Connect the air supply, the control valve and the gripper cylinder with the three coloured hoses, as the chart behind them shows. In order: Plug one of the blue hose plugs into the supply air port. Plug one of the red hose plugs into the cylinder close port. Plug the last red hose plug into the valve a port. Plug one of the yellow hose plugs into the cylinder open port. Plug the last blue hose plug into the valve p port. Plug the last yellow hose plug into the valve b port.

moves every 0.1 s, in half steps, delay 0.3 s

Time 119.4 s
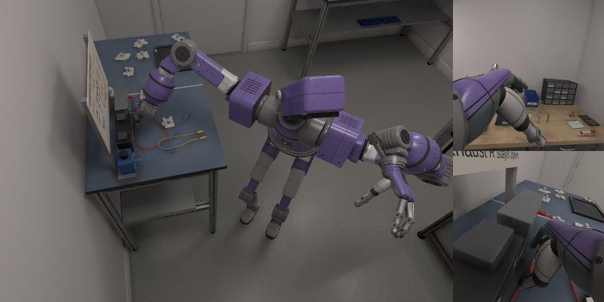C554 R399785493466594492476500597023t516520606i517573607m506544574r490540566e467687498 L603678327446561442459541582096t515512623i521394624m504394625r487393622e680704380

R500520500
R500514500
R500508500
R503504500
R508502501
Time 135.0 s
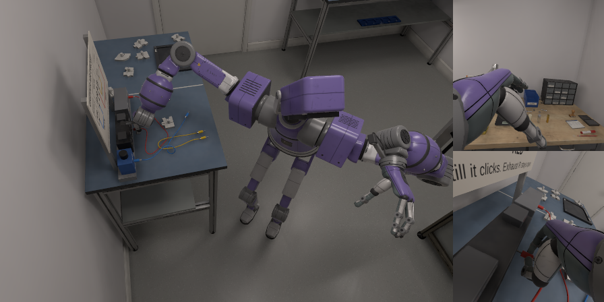C554 R408777473481598495476501597001t518535606i519556608m507546562r490543556e466686494 L603678327446561442459541582096t515512623i521394624m504394625r487393622e680704380

R485502493500516500500t502514493i503486491
R480502492500518500500t503516492i503484489
R480500492500516500500t504518490i502481486
R480498492500510500500t506520488i505480485
R478498494498506501500t507521486i506478483
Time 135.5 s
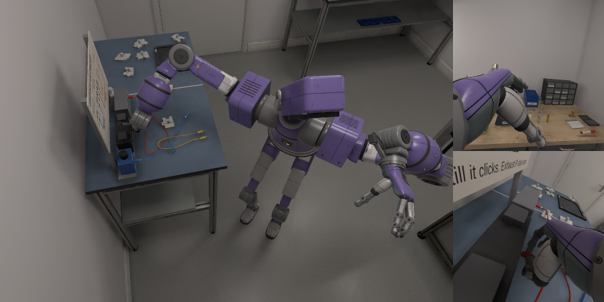C554 R407778473480598497486500599000t516536606i520556608m507545563r490543556e464688492 L603678327446561442459541582096t515512623i521394624m504394625r487393622e680704380

R477496495500504503500t507522485
R477496495t507522485
R476498497
R479502498498498501500
R480504497
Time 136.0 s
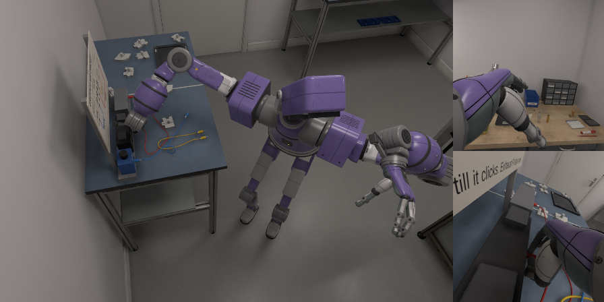C554 R405778473480598499494500600000t513537605i518557608m507545563r490543556e462691490 L604678327446561442459541581096t515512623i521394624m504394625r487393622e680704380

R488504497500498500500
R488500497
R487498495
hold
hold
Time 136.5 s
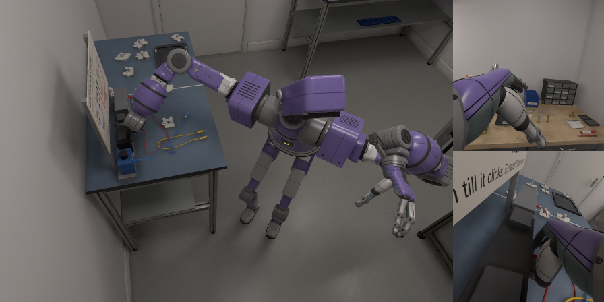C554 R404778472480598498493500600000t511538605i518557608m507545563r490543556e462692490 L603678327446561442459541581096t515512623i521394624m504394625r487393622e680704380

R493498497500496500500
R497498500500494500500
R500500500499494498500
R503500500499492498500
R506498501
R507498503500496500500
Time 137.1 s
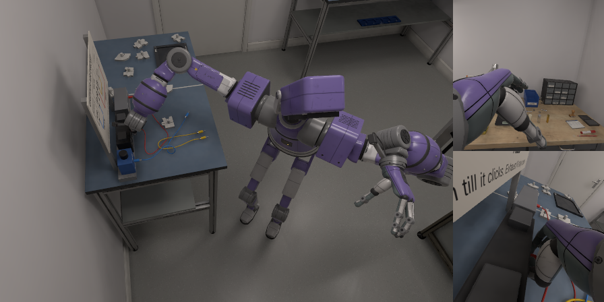C554 R404778472480598498491500600000t512538605i518557608m507545563r490543556e462691490 L603678327446561442459541581096t515512623i521394624m504394625r487393622e680704380

hold
R506500501502498499500
hold
hold
Rt504518489i504482488
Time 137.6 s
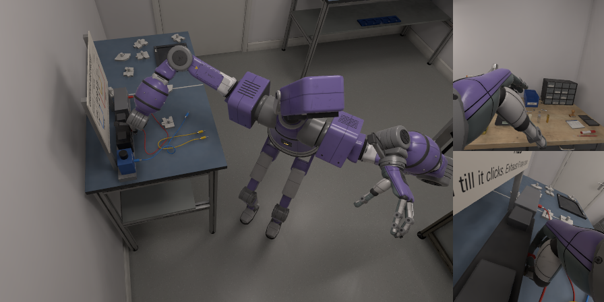C554 R404778473480598496487501599000t515537606i518556608m507545563r490543556e463690492 L603678327446561442459541582096t515512623i521394624m504394625r487393622e680704380

Rt501506497i501493497
Rt500499500i500501500
Rt500499500
Rt500498500i500502500
R503500500t500498500i500502500
Rt500495500i499506499m500499502r500499502
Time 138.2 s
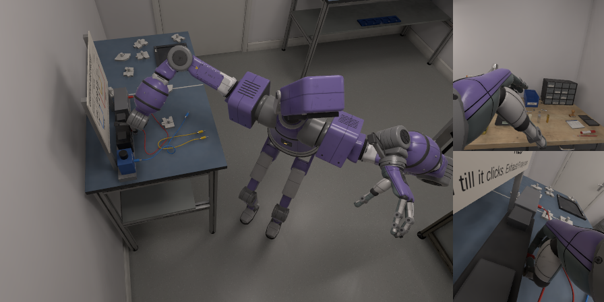C554 R405778473480598497486500599001t515536606i518557609m507545563r490543556e463690492 L603678327446561442459541582096t515512623i521394624m504394625r487393622e680704380

Rt501493500i499509499m500499505r500499505
Rt502495500i499506499m500498507r500499505
Rt502498500i500502500m500499507r500499506
Rm500500506r500499505
Rr500499504
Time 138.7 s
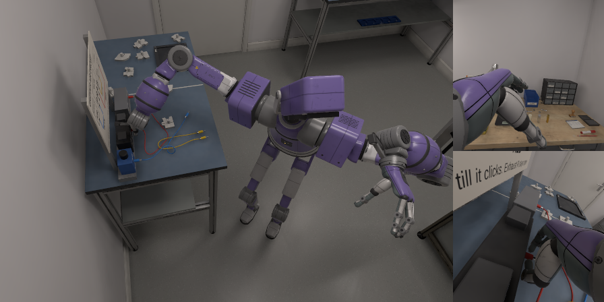C554 R405778473480598497486500599011t516528606i517566608m507544568r490542560e463690492 L603678327446561442459541582096t515512623i521394624m504394625r487393622e680704380

R504496502r500499503
R518482504500502500500
R532470507500504500500m500500501r500500501
R536470506500518503500
R535476504500534503500
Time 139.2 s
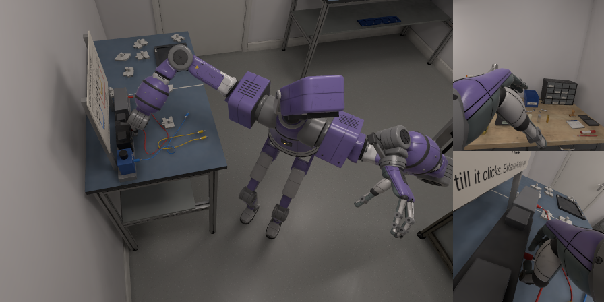C554 R406777473480598497486500599011t517529606i518565608m507544573r490540566e464689492 L603678327446561442459541582096t515512623i521394624m504394625r487393622e680704380

R538482502501546502500
R543484499501552502500
R548488495501556504500
R553492494502558503500
R551496493501558502500
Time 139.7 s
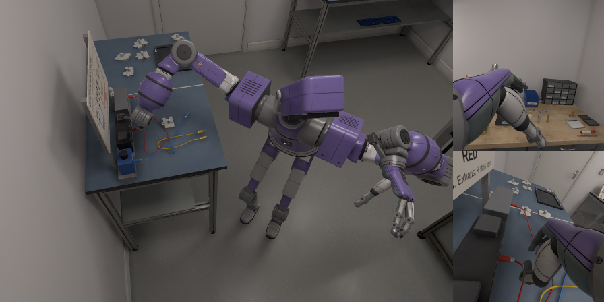C554 R417770474478597504519500598011t517529606i518565608m507544574r490540566e467683492 L603678327446561442459541581096t515512623i521394624m504394625r487393622e680704380

R550498491501558502500
R550500491504558502500
R552502490504558502500
R549504489504558502500
R552504490503558500500
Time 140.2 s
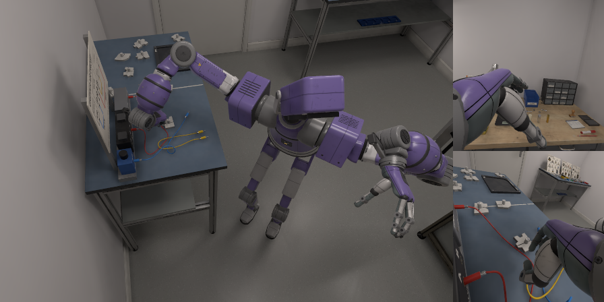C554 R430768473479597516563500578011t517529606i518565608m507544574r490540566e466683490 L603678327446561442459541581096t515512623i521394624m504394625r487393622e680704380

R549502489503558500500
R549502489503558500500
R547502491503558500500
R547504491503556500500
R550504491504558499500
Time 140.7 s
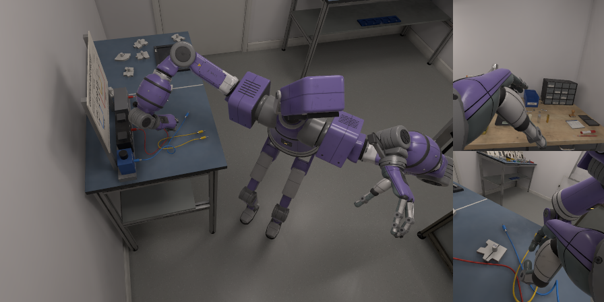C554 R444769471490595528594500534011t517529606i518565608m507544574r490540566e466684490 L603678327446561442459541582096t515512623i521394624m504394625r487393622e680704380

R550504491504558499500
R549506492503558498500
R549508492503558498500
R547510493503556498500
R547512493503558498500
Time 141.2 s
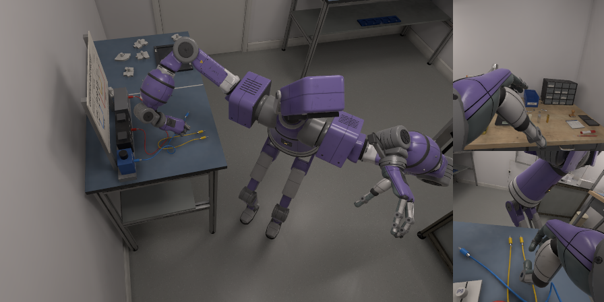C554 R460770468508594533597500475011t517529606i518565608m507544574r490540566e470681495 L603678327446561442459541582096t515512623i521394624m504394625r487393622e680704380

R545516495503558498500
R543522494502556496500
R538528495500556497500
R535530497500554497500
R529528499500546497500
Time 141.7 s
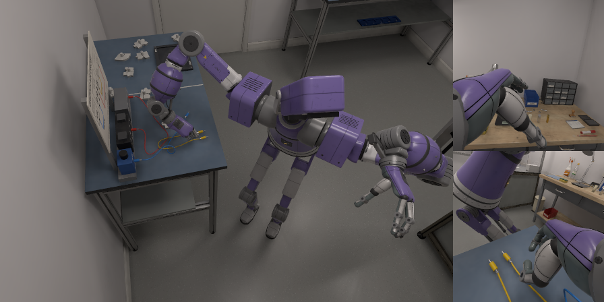C554 R472774466525593528574500432011t517529606i518565608m507544574r490540566e475677499 L603678327446561442459541582096t515512623i521394624m504394625r487393622e680704380

R523522498502534499500
R513512498502518499500
hold
hold
hold
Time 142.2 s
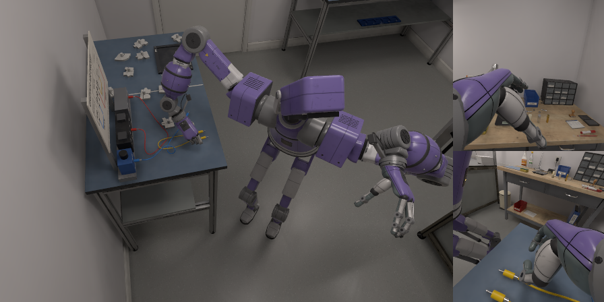C554 R480780465537592516540500408011t517529606i518565608m507544574r490540566e478676504 L603678327446561442459541582096t515512623i521394624m504394625r487393622e680704380

R507510520498502501500
R512522538
R512530541
R508536529
R505534514
R501526504
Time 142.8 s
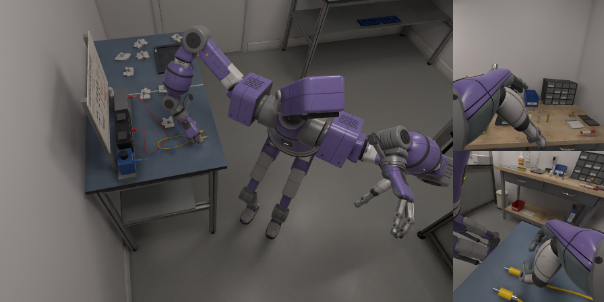C554 R482783469537592515538500407011t517529606i518565608m507544574r490540566e479677506 L603678327446561442459541582096t515512623i521394624m504394625r487393622e680704380

R501516502
R500508500500502500500
R501506494
R503508490
R504510492
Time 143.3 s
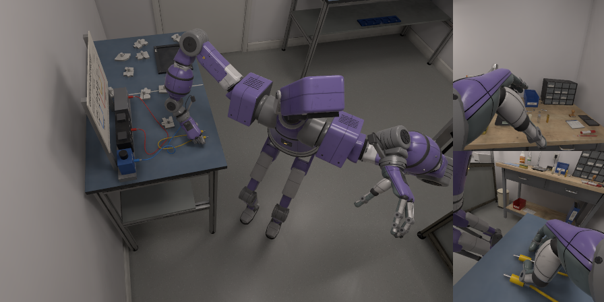C554 R483791473537592515538500408011t517529606i518565608m507544574r490540566e476682508 L603678327446561442459541582096t515512623i521394624m504394625r487393622e680704380

R504512495
R502512499t499500501
R500512503
R499508506499500498500
R497504507
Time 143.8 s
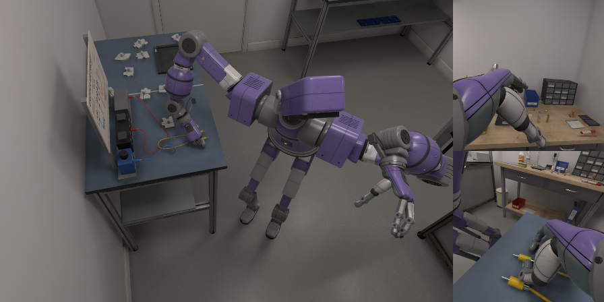C554 R484792471537592515537500407010t519530606i518565608m507544574r490540566e475683507 L603678327446561442459541582096t515512623i521394624m504394625r487393622e680704380

R497504507
Rt499498501
hold
hold
R498504504t499503500i500495500
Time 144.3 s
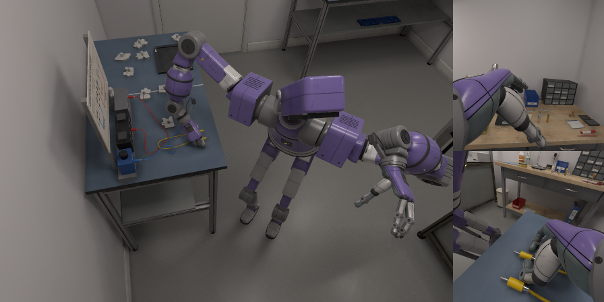C554 R483793472537592515537500407009t518530606i518565608m507544574r490540566e474684507 L603678327446561442459541582096t515512623i521394624m504394625r487393622e680704380

hold
R498504504
Rt500502501i501496501
R498502501i501496501
R498500501500498500500t499502501i500496501
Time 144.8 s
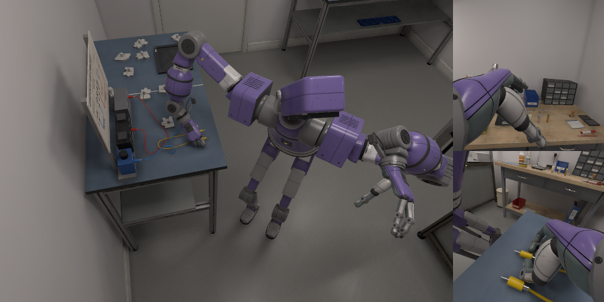C554 R483793472537592515537500407006t518532606i518562607m507544574r490540566e475684508 L603678327446561442459541582096t515512623i521394624m504394625r487393622e680704380

R501492502t499503500i499500500
R501478502t500503498i501496498m500500499r500500499
R502464499500492500500t501508495i502491494m500500497r500500497
R499454498500482500500t501505496i501492495
R496446498500466500500t501505497i501494497m500500497r500500497e514470485
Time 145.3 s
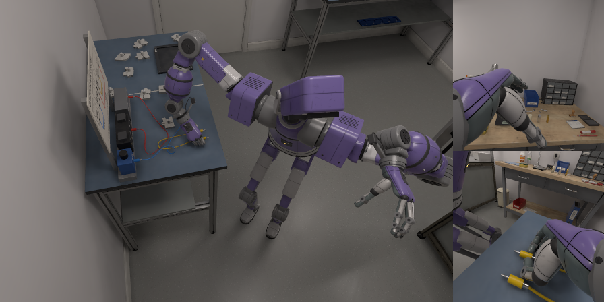C554 R483792473537592515538500408002t517534607i518558609m507544574r490540566e475683507 L603678327446561442459541582096t515512623i521394624m504394625r487393622e680704380

R490438497500452500500t501505498m500500497r500500497
R480436500500444500500t501506498i501494498m500500497
R468440500500442500500t501507497i501493497m500500497r500500497
R455450503500442500500t501509496i501492496m500500497r500500497
R446460504499442498500t501511495i502490495m500500497
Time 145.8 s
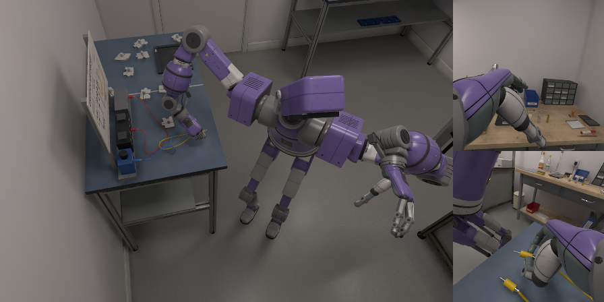C554 R481777473530592525564500423000t518535606i519556607m507544570r490540562e479673502 L603678327446561442459541581096t515512623i521394624m504394625r487393622e680704380

R440470506499440498500t501512494i502489494m500500497r500501497
R436480507500440500500t501513493i502488493m500500497
R434486508500442500500
R433490509500442500500t502514492i501487492m500501498r500501499
R431494510500440500500
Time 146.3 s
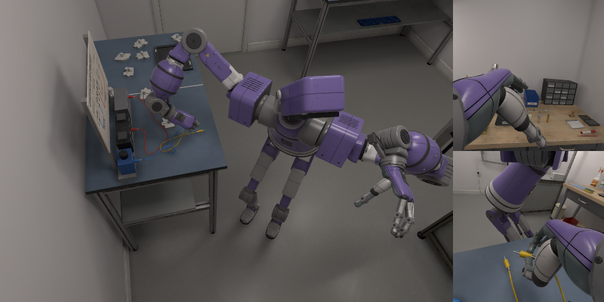C554 R467766474513592536595500469000t518535606i520556608m507544565r490541557e475674496 L603678327446561442459541581096t515512623i521394624m504394625r487393622e680704380

R430496513500440500500
R431498517500440500500
R435500522500440503500
R438502530500440503500
R442502536500440500500
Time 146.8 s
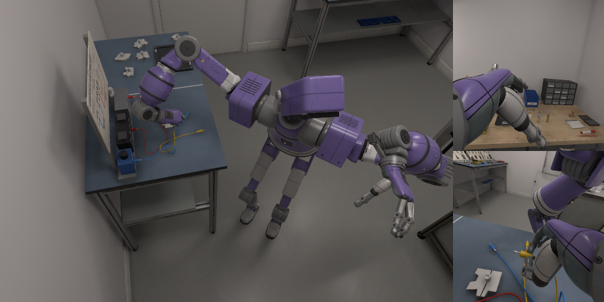C554 R450763477494592538598499517000t517536606i519556608m507545563r490542556e470678492 L603678327446561442459541582096t515512623i521394624m504394625r487393622e680704380

R448506547500440500500
R454508555498440501500
R458510562498438501500
R464512563500440500500
R465516564500440500500
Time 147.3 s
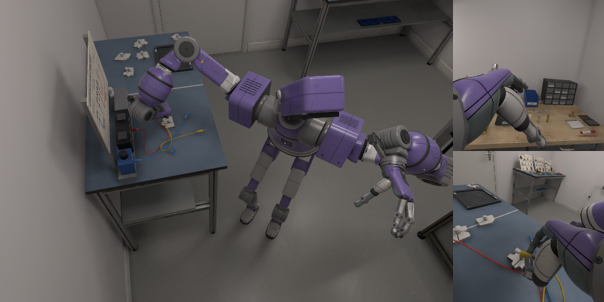C554 R432764485476593529574499567000t517536606i519556608m507545563r490542556e470679492 L603678327446561442459541582096t515512623i521394624m504394625r487393622e680704380

R464520560500442500500
R458530547499440498500
R451536531499440498500
R450538516500444500500
R454534511498452501500
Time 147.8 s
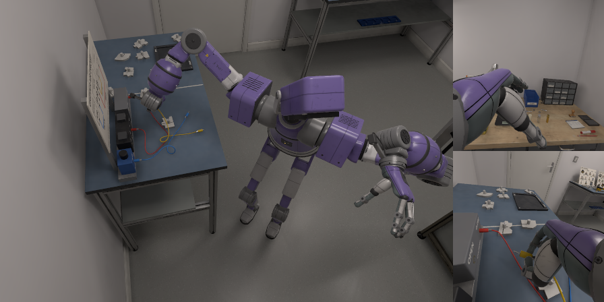C554 R421768501465593511527499596000t518536606i519556608m507545563r490542556e477675500 L603678327446561442459541582096t515512623i521394624m504394625r487393622e680704380

R463528507498468501500
R473522504498482501500
R485514503500492500500t503512494i502488494r500501499
Rt503508496i501492496
R500500500498500501500t502506497i501494497
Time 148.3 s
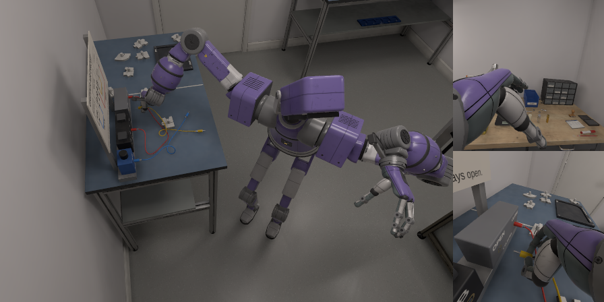C554 R407777505464593494480499598000t518536606i519556608m507545563r490542556e476679504 L603678327446561442459541582096t515512623i521394624m504394625r487393622e680704380

hold
hold
R490500497501498492500
R482498496504498485500
R482500496503498488500
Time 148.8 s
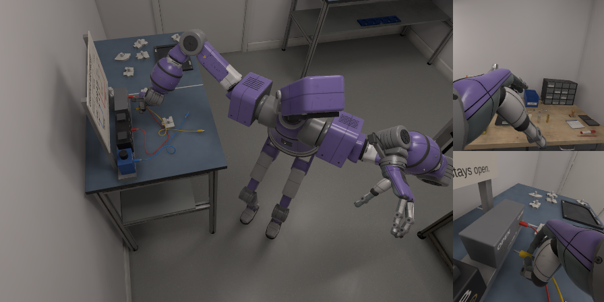C554 R406778506464593492478500598000t519535606i519556608m507545563r490543555e476680505 L603678327446561442459541582096t515512623i521394624m504394625r487393622e680704380

R488500497
R490500497
R490500497
R490500497
R492500499
